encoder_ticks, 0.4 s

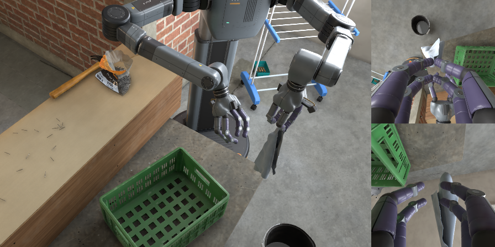R joints 91 69 -101 119 -115 48 121, 614 -138 270, 56 27 -79, -48 88 -4, 35, tips 22 -28 175, 22 26 175, -22 26 175, -22 -26 175. L joints 93 11 -75 54 -97 104 -20, 701 -33 435, 0 -1 -100, 47 -88 0, 0, tips 22 11 175, 22 -8 174, -22 -7 174, -22 7 174. Torso joints 762. Camera 1405 -593 1354, -62 19 -76, 22 97 7
3081,2828,904,3400,741,2590,3420,35,22,-28,175,22,26,175,-22,26,175,-22,-26,175,3105,2173,1198,2658,944,3234,1824,0,22,11,175,22,-8,174,-22,-7,174,-22,7,174,762

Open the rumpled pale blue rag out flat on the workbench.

2993,2737,920,3410,464,2614,3759,11,22,-14,172,22,7,170,-22,7,170,-22,-7,170,3105,2173,1199,2660,944,3234,1826,0,22,0,170,22,7,167,-22,6,168,-22,-7,167,762
